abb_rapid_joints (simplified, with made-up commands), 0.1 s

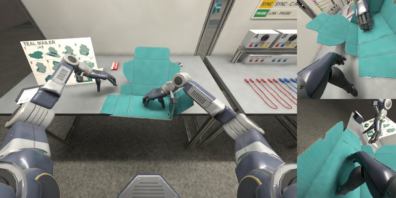R joints 30 62 -71 79 82 -71 -42, 517 -33 875, 2 2 -100, 16 99 3, 96, tips 15 -13 122, 21 104 125, 4 107 125, -13 106 122, -28 104 102. L joints 36 76 -63 37 100 -80 -73, 642 272 912, 4 -8 -100, -40 91 -9, 95, tips 15 13 123, 20 -104 125, 4 -92 125, -12 -99 123, -28 -102 104. Torso joints 541. Base. Head 0 49. Camera 111 0 1399, 66 0 -75, 0 -100 0
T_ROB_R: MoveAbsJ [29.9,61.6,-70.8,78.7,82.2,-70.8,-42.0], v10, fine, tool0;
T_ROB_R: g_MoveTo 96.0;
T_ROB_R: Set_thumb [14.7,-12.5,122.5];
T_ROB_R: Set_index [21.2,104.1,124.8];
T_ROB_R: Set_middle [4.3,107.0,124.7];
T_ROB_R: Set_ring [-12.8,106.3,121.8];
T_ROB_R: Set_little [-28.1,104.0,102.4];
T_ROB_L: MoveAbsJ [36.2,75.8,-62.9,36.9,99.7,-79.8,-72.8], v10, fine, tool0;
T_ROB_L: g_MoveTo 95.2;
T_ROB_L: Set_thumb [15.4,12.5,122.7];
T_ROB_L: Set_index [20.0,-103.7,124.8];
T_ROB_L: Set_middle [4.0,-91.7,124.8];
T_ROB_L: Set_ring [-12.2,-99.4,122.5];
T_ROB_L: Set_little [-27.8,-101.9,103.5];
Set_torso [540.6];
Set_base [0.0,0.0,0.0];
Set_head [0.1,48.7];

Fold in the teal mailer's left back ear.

T_ROB_R: MoveAbsJ [29.3,61.7,-71.4,77.8,81.7,-71.2,-41.7], v50, fine, tool0;
T_ROB_R: Set_thumb [15.9,-11.9,122.7];
T_ROB_R: Set_index [21.2,106.1,124.0];
T_ROB_R: Set_middle [3.3,105.0,126.5];
T_ROB_R: Set_ring [-12.7,106.5,121.8];
T_ROB_R: Set_little [-28.3,104.6,102.4];
T_ROB_L: MoveAbsJ [36.0,75.9,-62.8,36.4,99.8,-79.9,-73.0], v20, fine, tool0;
T_ROB_L: g_MoveTo 72.9;
T_ROB_L: Set_thumb [15.4,12.4,122.7];
T_ROB_L: Set_index [16.1,-106.1,123.7];
T_ROB_L: Set_middle [5.5,-44.1,83.3];
T_ROB_L: Set_ring [-10.7,-41.3,81.2];
T_ROB_L: Set_little [-21.2,-43.2,86.2];
Set_head [0.0,48.7];
